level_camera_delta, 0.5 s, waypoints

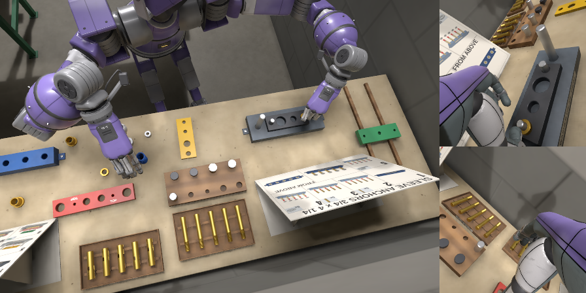R -207 671 201, 0 100 0, 41 0 -91, 96, tips 15 -12 123, 21 106 124, 4 106 125, -13 107 122. L 344 832 403, 0 100 0, 52 0 85, 21, tips 17 -21 106, 17 -72 108, 6 -43 74, -10 -40 66. Base. Camera 920, 4 95 31, 100 -4 0

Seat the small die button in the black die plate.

R500500500 L439441492500500500501t500500500i500501500m500500500r500500500
